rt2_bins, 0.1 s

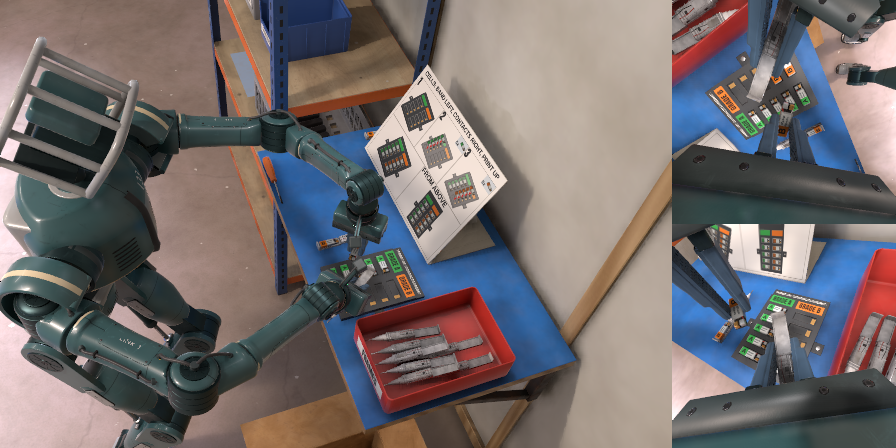R 586 71 99, 31 69 -66, 91 -41 0, 20. L 565 147 135, 0 0 -100, -97 22 0, 15. Base. Camera 614 -767 1378, -7 61 -79, 98 18 6

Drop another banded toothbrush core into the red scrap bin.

0 140 121 128 128 128 116 255 131 125 124 128 128 142 254 128 128 128
